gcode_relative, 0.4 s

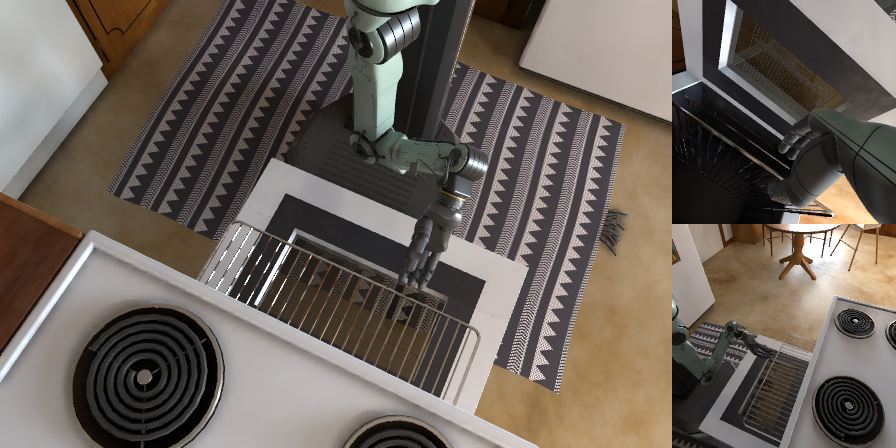R 418 235 609, 99 0 10, 10 0 -99, 47, tips 19 23 149, 27 89 150, 5 89 150, -17 90 145. Camera 828 262 1755, -35 -17 -92, -43 90 0

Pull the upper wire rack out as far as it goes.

G91 G1 X-20.1 Y13.5 Z3.4 A0.0 B0.0 C0.0 S54.1
M100 (thumb) 0.5 -2.4 0.0
M100 (index) 0.1 3.3 0.0
M100 (middle) 0.0 3.2 0.1
M100 (ring) 0.5 3.2 0.0
